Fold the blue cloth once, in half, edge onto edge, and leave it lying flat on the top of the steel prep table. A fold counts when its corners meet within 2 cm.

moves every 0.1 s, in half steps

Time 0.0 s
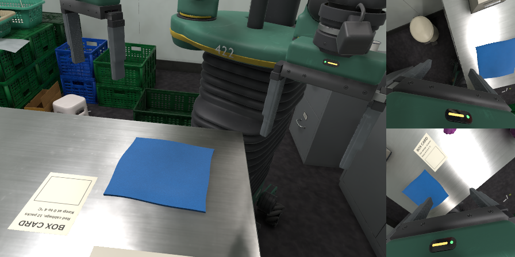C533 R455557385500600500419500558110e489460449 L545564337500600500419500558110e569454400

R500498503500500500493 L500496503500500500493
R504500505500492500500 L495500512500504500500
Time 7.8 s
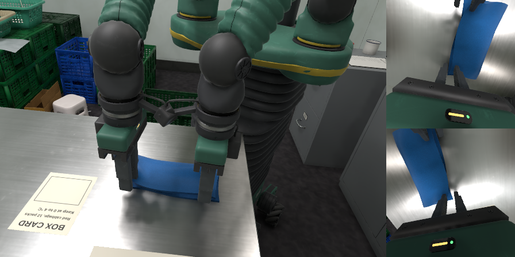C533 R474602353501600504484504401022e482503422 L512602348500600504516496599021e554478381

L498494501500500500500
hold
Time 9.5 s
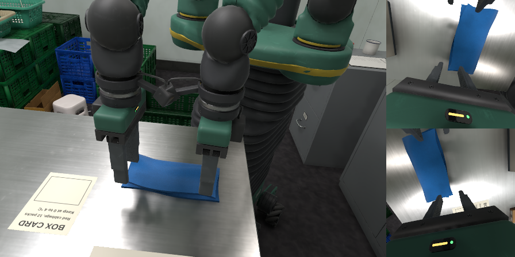C533 R474592353500600502484502401056e482495425 L512592348500600502516498599053e557471385

R489408530497500500540 L517410522497500500540
R489414533497500500540 L519414528497500500540
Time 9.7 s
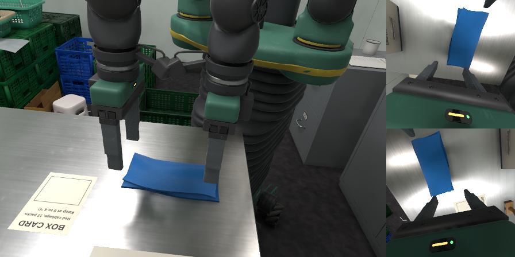C533 R472582356500600501484501401085e481487429 L514582350500600501516499599082e560464390

R488426535 L518426530500500500528
R489448528 L515448524
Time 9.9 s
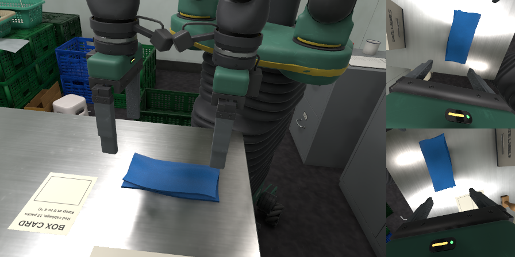C533 R471574359500600500484500401110e481480433 L516574353499600500516500599110e564459395

R494468518 L510468515500500500500
R498486510 L505486506
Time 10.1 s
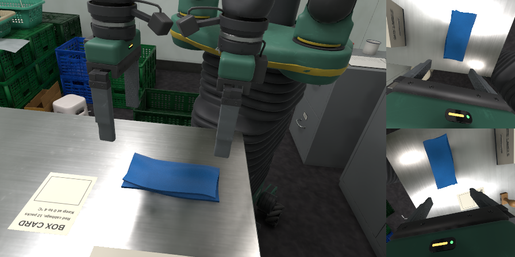C533 R471571361500600500484500401110e480478435 L517571354499600500516500599110e565457398

L501494502
hold
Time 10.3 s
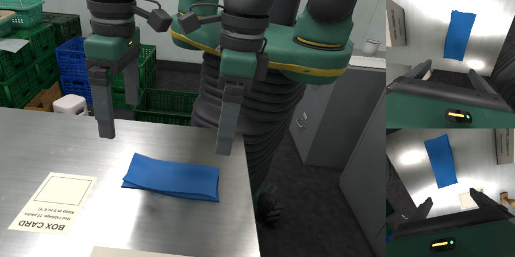C533 R470570362500600500484500401110e480477435 L518570355499600500516500599110e566457398

hold
hold
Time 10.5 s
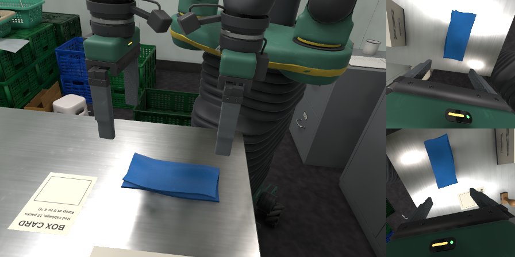C533 R470571362500600501484501401110e480477435 L517570355499600500516500599110e566457398

hold
R500496503
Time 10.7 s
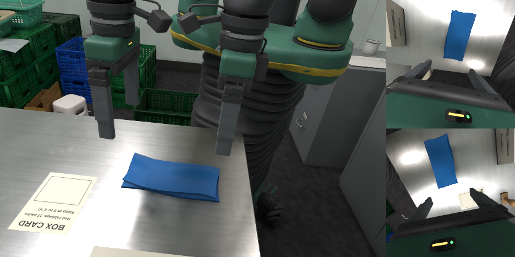C533 R470571362500600501484501401110e480477435 L518570355499600500516500599110e566457398

hold
hold
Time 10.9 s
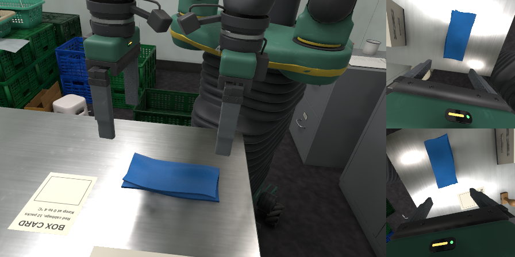C533 R470570362500600501484501401110e480477435 L518570355499600500516500599110e566457398

hold
hold
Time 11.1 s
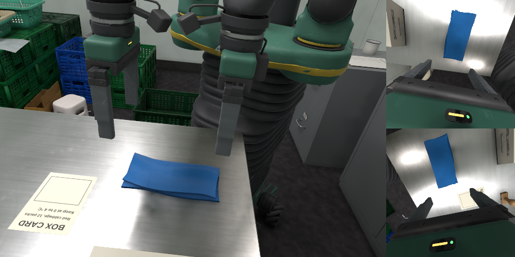C533 R470570362500600501484501401110e480477435 L518571355499600500516500599110e566457398

done
